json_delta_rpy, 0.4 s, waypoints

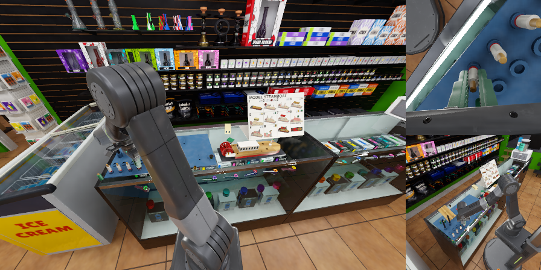R 367 373 48, 0 0 -100, 53 85 0, 13. Head 4 36. Camera -82 8 579, 81 6 -59, 7 -100 0

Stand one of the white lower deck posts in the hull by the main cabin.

{"arm": {"position": {"x": 1.1, "y": -1.6, "z": 30.1}, "rotation": {"roll": 0.1, "pitch": 0.0, "yaw": 0.0}, "grip": 0.06}, "head": {"pan": 0.1, "tilt": 0.0}}
